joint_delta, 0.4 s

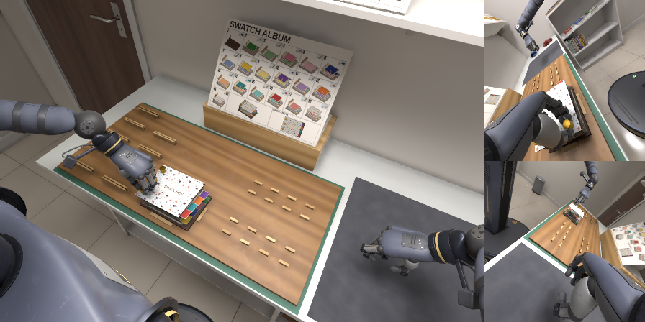R joints 70 74 -80 77 124 -80 -94, 465 -433 115, 0 0 -100, 0 100 0, 17, tips 17 24 107, 17 69 107, 6 43 74, -10 40 66, -22 39 60. L joints 77 77 -101 124 105 -42 -52, 362 212 88, 1 -5 -100, -11 99 -5, 14, tips 16 -30 125, 24 -60 126, 6 -59 126, -10 -40 66, -21 -39 59. Torso joints 701. Base. Camera 92 -241 748, 58 29 -76, 48 -87 3

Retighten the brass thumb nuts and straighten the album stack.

R500500500500500500500501t500499500i500500500m500500499r500500499l500500499 L507447514439595389316486t502475490i498512495m500513493r500500497l501500497
